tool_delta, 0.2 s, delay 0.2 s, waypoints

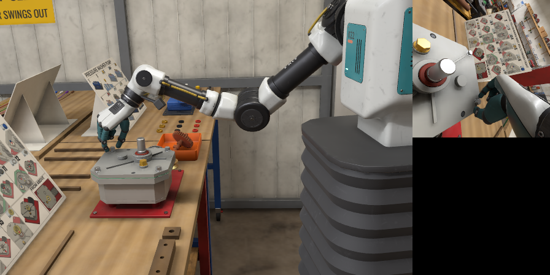R -292 424 1192, -21 95 25, -76 0 -65, 12, tips 14 28 124, 16 66 126, 6 44 74, -10 40 66, -22 39 60. Base. Camera 1442, -1 32 95, 100 4 0

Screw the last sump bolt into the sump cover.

R500499501472491430501t500500500i500499500m500500500r500500500l500500500 B500500500
